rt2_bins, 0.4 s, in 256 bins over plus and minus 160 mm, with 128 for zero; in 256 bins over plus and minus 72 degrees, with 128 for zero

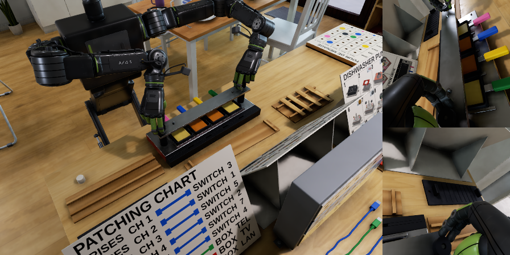R 452 21 125, 1 0 -100, 78 -62 1, 27, tips 16 25 124, 23 67 124, 6 67 125, -10 42 56, -22 41 51. L 421 402 122, -1 0 -100, -41 91 0, 27, tips 14 -28 124, 24 -69 125, 5 -69 125, -10 -42 56, -22 -42 51. Base. Camera 1068 -205 767, -61 34 -71, 53 85 -5

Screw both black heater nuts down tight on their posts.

0 129 128 128 128 128 201 148 127 124 128 128 132 129 128 131 129 128 127 133 128 126 132 129 128 128 128 128 201 146 129 133 128 128 126 129 129 125 129 128 129 133 128 129 132 128 128 128
